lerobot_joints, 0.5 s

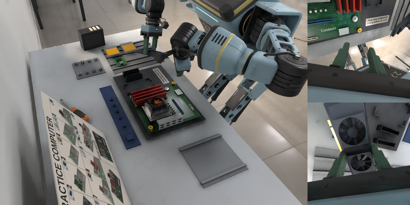R joints 110 44 -78 136 -108 83 -28, 407 -97 94, 26 28 -92, 82 45 37, 54. L joints 132 61 -91 120 122 -76 42, 402 181 168, -18 -46 -87, -22 -84 49, 41. Torso joints 352. Base. Camera 811 910 732, -29 -69 -66, -92 40 -2
{"right_j1.pos": 110.5, "right_j2.pos": 43.5, "right_j3.pos": -78.4, "right_j4.pos": 136.3, "right_j5.pos": -108.0, "right_j6.pos": 82.5, "right_j7.pos": -28.2, "right_grip.pos": 49, "left_j1.pos": 132.2, "left_j2.pos": 60.6, "left_j3.pos": -91.4, "left_j4.pos": 120.3, "left_j5.pos": 122.4, "left_j6.pos": -75.9, "left_j7.pos": 42.5, "left_grip.pos": 37, "t1.pos": 352.4, "forward.pos": 0.0, "left.pos": 0.0, "turn_left.pos": 0.0}

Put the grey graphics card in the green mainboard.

{"right_j1.pos": 109.7, "right_j2.pos": 40.2, "right_j3.pos": -79.5, "right_j4.pos": 134.6, "right_j5.pos": -113.3, "right_j6.pos": 76.0, "right_j7.pos": -35.5, "right_grip.pos": 36, "left_j1.pos": 129.0, "left_j2.pos": 58.9, "left_j3.pos": -90.6, "left_j4.pos": 116.2, "left_j5.pos": 127.6, "left_j6.pos": -73.0, "left_j7.pos": 34.1, "left_grip.pos": 37, "t1.pos": 353.4, "forward.pos": 0.0, "left.pos": 0.0, "turn_left.pos": 0.0}
